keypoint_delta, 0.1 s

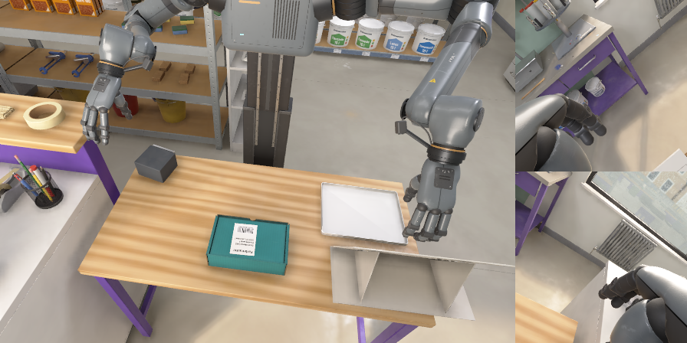R -373 552 666, -2 100 -5, -34 -5 -94, 96, tips 17 -13 122, 29 105 124, 6 107 125, -18 107 121. L 349 541 384, 1 100 9, 19 -9 98, 74, tips 17 -1 123, 28 -91 125, 6 -92 125, -17 -93 121. Base. Camera 1752, 3 73 68, 100 -3 0

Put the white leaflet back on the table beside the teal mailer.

R500500500t500500500i500500500m500500499r500499500 L532520478500491512505505524t500493500i500504500m500502500r500502500 B500500500
